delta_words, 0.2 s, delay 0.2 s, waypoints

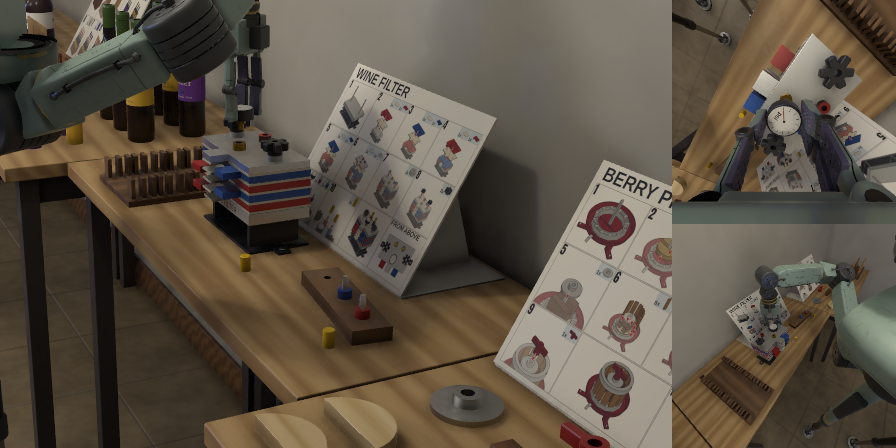R -144 429 1727, 0 100 -1, 45 0 90, 42. Base. Camera 655, 1 34 94, 100 -3 0

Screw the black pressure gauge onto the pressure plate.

R left 2 down 14 away 4 tipaway 0 close 9 B500500500
